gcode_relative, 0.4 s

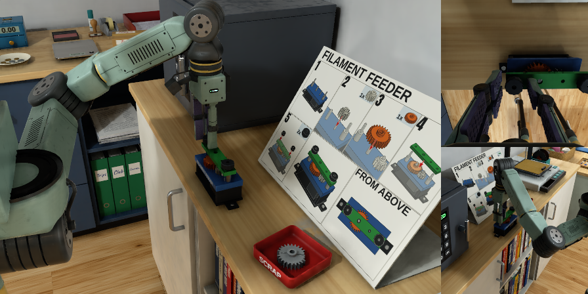R 577 226 959, 1 0 -100, 4 -100 0, 38. Base. Camera 340 -564 1405, 27 82 -50, 95 -32 0

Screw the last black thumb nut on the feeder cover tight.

G91 G1 X0.0 Y0.0 Z0.0 A0.0 B0.0 C10.2 S37.5
